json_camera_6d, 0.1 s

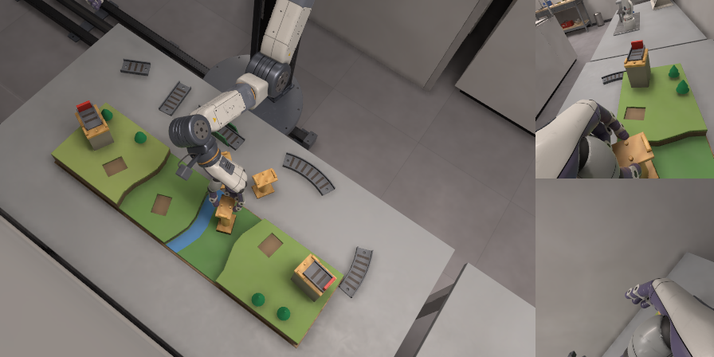R -348 -432 1110, 40 86 -31, -91 41 -3, 96, tips 15 -12 123, 21 106 124, 4 106 125, -13 107 122, -28 104 102. L -101 66 1198, -15 69 71, -97 -24 2, 20, tips 15 -22 124, 16 -70 125, 6 -44 63, -10 -42 56, -22 -41 51. Base. Camera 2033, 8 -41 -91
{"right": {"position": [-0.348, -0.432, 1.110], "rotation": [-0.105, -0.297, -0.949, -0.911, 0.411, -0.028], "gripper": 0.096, "thumb": [0.015, -0.012, 0.123], "index": [0.021, 0.106, 0.124], "middle": [0.004, 0.106, 0.125], "ring": [-0.013, 0.107, 0.122], "little": [-0.028, 0.104, 0.102]}, "left": {"position": [-0.101, 0.066, 1.198], "rotation": [-0.184, 0.684, -0.706, -0.972, -0.235, 0.025], "gripper": 0.020, "thumb": [0.015, -0.022, 0.124], "index": [0.016, -0.070, 0.125], "middle": [0.006, -0.044, 0.063], "ring": [-0.010, -0.042, 0.056], "little": [-0.022, -0.041, 0.051]}, "base": [0.000, 0.000, 0.000]}

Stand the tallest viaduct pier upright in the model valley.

{"right": {"position": [-0.348, -0.432, 1.110], "rotation": [-0.105, -0.297, -0.949, -0.911, 0.410, -0.027], "gripper": 0.096, "thumb": [0.015, -0.012, 0.123], "index": [0.021, 0.106, 0.124], "middle": [0.004, 0.106, 0.125], "ring": [-0.013, 0.107, 0.122], "little": [-0.028, 0.104, 0.102]}, "left": {"position": [-0.102, 0.068, 1.204], "rotation": [-0.184, 0.684, -0.706, -0.972, -0.235, 0.025], "gripper": 0.005, "thumb": [0.016, -0.032, 0.122], "index": [0.017, -0.060, 0.123], "middle": [0.006, -0.044, 0.063], "ring": [-0.010, -0.042, 0.056], "little": [-0.021, -0.041, 0.052]}, "base": [0.000, 0.000, 0.000]}
